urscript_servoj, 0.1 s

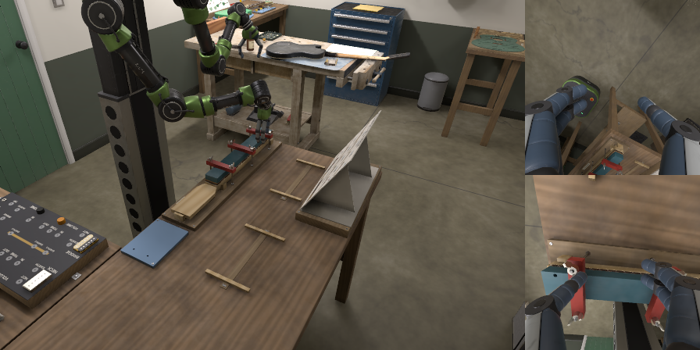R joints -43 21 79 34 -79 121, 441 203 985, 0 -1 -100, 21 -98 1, 76, tips 0 -45 146, 12 48 147, -12 48 146. L joints 98 19 111 39 -108 131, 79 700 1147, 0 0 -100, 87 50 0, 71, tips 0 45 145, 12 -43 146, -12 -44 146. Torso joints 782. Base. Camera 1129 -1088 1787, -39 72 -57, 88 48 2
servoj([-0.7588, 0.3719, 1.3715, 0.5878, -1.3709, 2.1130]) # right
rq_move(101) # right
set_thumb([0.000, -0.045, 0.146]) # right
set_index([0.012, 0.048, 0.147]) # right
set_middle([-0.012, 0.048, 0.146]) # right
servoj([1.7143, 0.3338, 1.9315, 0.6771, -1.8805, 2.2890]) # left
rq_move(111) # left
set_thumb([0.000, 0.045, 0.145]) # left
set_index([0.012, -0.043, 0.146]) # left
set_middle([-0.012, -0.044, 0.146]) # left
set_torso([0.782])
set_base([0.000, 0.000, 0.0000])

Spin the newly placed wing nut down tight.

servoj([-0.7755, 0.3797, 1.3577, 0.5841, -1.3614, 2.1205]) # right
rq_move(92) # right
set_thumb([0.000, -0.050, 0.146]) # right
set_index([0.012, 0.047, 0.146]) # right
servoj([1.7144, 0.3348, 1.9294, 0.6771, -1.8799, 2.2885]) # left
set_thumb([0.000, 0.046, 0.145]) # left
set_middle([-0.012, -0.043, 0.146]) # left
set_base([0.000, 0.000, 0.0005])
